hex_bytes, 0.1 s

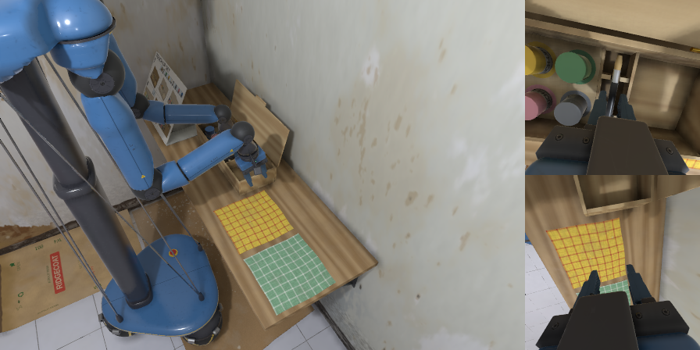R -30 907 895, 17 98 10, 85 -20 49, 50. L -128 1038 1181, 17 98 10, 49 0 -87, 23. Base. Camera 1900, -1 71 71, 100 1 0

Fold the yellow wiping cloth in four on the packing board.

80080080080080080078381E7FA7647F37EC871C09800800800
